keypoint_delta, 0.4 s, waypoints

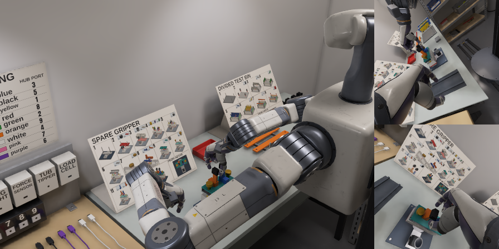R 103 884 1216, 0 100 0, -69 0 72, 25, tips 15 19 124, 15 74 125, 7 43 72, -10 41 62, -22 40 56. L -44 890 985, 0 100 0, -66 0 -75, 25, tips 15 -19 124, 15 -74 125, 6 -44 74, -10 -40 66, -21 -39 60. Base. Camera 1059, 0 50 87, 100 0 0

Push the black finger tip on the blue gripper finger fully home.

R500493500t500500500i500501500m499500501r500500503l500500503 L500500500503500503497500497t500500500i500500500m500500499r500500499l500500499 B500500500
